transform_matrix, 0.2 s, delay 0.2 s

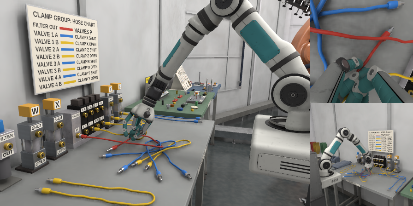R 633 -11 38, 31 35 -88, 89 -42 15, 14, tips 0 -9 146, -20 7 93, 16 21 146, -1 10 146, 12 4 124. Base. Camera 159 806 393, 40 -89 -22, -91 -41 1
matrix: 0.321 0.895 0.312 0.633 0.838 -0.421 0.348 -0.011 0.442 0.150 -0.884 0.038; gripper: 0.014; thumb: 0.000 -0.009 0.146; index: -0.020 0.007 0.093; middle: 0.016 0.021 0.146; ring: -0.001 0.010 0.146; little: 0.012 0.004 0.124
base: 0.000 0.000 0.000

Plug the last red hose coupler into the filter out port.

matrix: 0.319 0.893 0.318 0.636 0.832 -0.424 0.358 -0.008 0.454 0.151 -0.878 0.031; gripper: 0.000; thumb: 0.000 -0.004 0.144; index: -0.020 0.007 0.094; ring: -0.003 0.003 0.144; little: 0.013 0.004 0.124
